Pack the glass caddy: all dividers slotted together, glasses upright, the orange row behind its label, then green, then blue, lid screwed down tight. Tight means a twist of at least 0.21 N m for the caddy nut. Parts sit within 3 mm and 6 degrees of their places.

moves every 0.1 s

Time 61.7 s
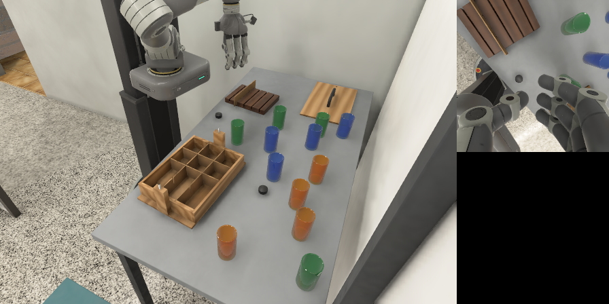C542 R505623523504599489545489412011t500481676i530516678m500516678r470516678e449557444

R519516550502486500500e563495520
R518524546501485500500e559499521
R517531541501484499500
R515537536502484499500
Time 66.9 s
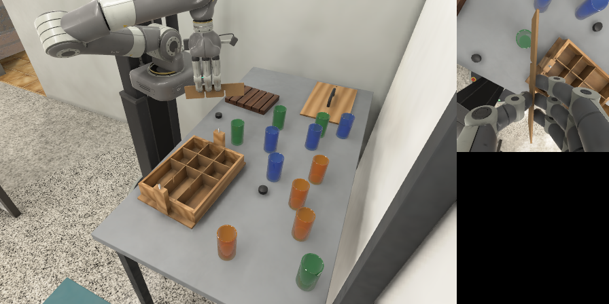C542 R482622469504600492503492400000t500489675i530509678m500509677r470509677e387573450

R479507448498513500500e467503523
R479513449498513500500e473506519
R479518451499513500500e478510515
R480523451499513500500e483510512
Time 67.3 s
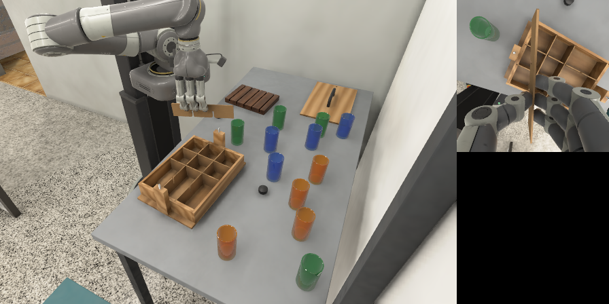C542 R472628447503600491484492402000t500489675i530509678m500509677r470509677e374577458

R481525453499513500500e486511509
R482527456498513500500e489512506
R481530458498513500500e491515504
R481533459499513500500e492517502
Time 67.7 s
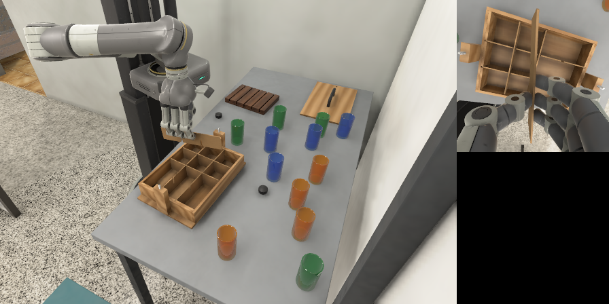C542 R464640428501600490465491407000t500489675i530509678m500509677r470509677e369583461

R482534460499513500500e494518500
R484533462498512500500e496517499
R486531466498510500500e497518498
R491525477499507500500
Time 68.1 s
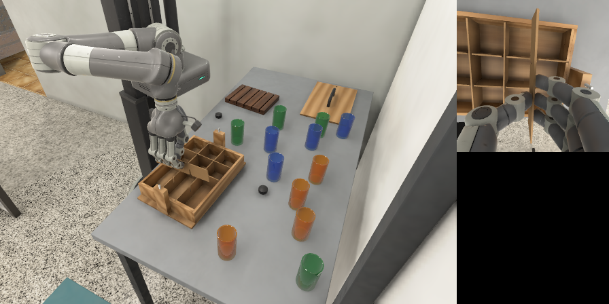C542 R458653414500599490451491413000t500489675i530509678m500509677r470509677e367590460

R495519489499504500500
R499510497
hold
R500501500
